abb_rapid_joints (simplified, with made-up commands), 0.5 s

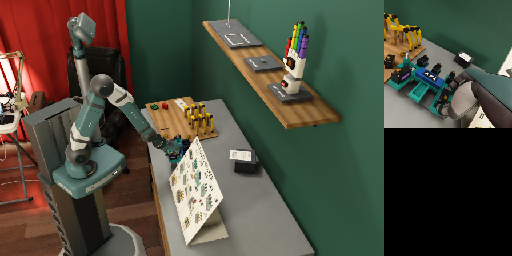R joints -64 20 135 -15 23, 240 427 87, -18 18 -97, 70 71 1, 21, tips 16 23 124, 16 72 126, 6 45 63. Torso joints 602. Base. Camera 1204 -580 1258, -52 63 -58, 77 64 0
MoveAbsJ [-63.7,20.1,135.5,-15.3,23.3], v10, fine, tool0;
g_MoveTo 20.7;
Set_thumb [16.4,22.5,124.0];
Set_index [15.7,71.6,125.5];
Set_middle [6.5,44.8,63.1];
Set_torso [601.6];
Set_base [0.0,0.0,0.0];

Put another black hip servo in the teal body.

MoveAbsJ [-63.8,21.0,134.7,-14.5,23.4], v10, fine, tool0;
g_MoveTo 6.0;
Set_thumb [16.7,40.5,119.1];
Set_index [17.9,51.7,120.4];
Set_middle [6.5,44.9,63.0];
Set_base [0.1,0.0,0.0];
